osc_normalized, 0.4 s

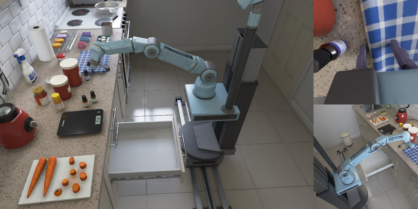R 829 -44 925, 41 -6 -91, 0 -100 7, 52. Base. Camera 461 1219 1763, -4 -74 -67, -100 6 0

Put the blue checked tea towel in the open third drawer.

[0.003, -0.087, 0.006, -0.008, 0.009, 0.001, 0.34, 0.000, 0.000, 0.000]
